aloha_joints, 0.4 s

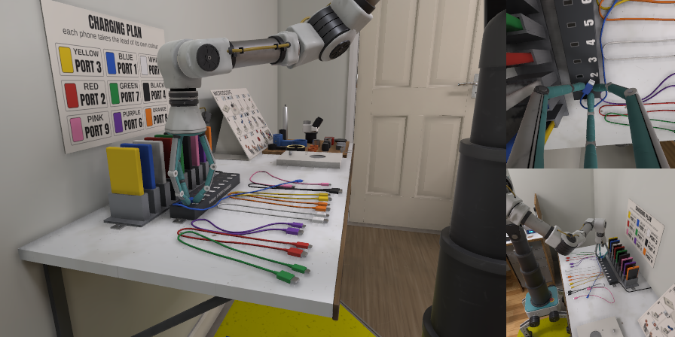R joints 45 20 -73 82 49 -83 -86, 560 -55 42, 0 0 -100, -81 59 0, 15, tips 0 -20 199, 9 6 200, -10 6 200. Torso joints 521. Base. Camera 214 562 286, 30 -92 -25, -95 -30 -2
[0.793, 0.356, -1.278, 1.434, 0.854, -1.445, -1.495, 0.09, 0.000, -0.020, 0.199, 0.009, 0.006, 0.200, -0.010, 0.006, 0.200, 0.521, 0.000, 0.000, 0.000]

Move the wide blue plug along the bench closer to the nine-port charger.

[0.825, 0.370, -1.333, 1.440, 0.891, -1.418, -1.755, 0.00, 0.000, -0.016, 0.199, 0.010, 0.002, 0.200, -0.010, 0.003, 0.200, 0.521, 0.000, 0.000, 0.000]
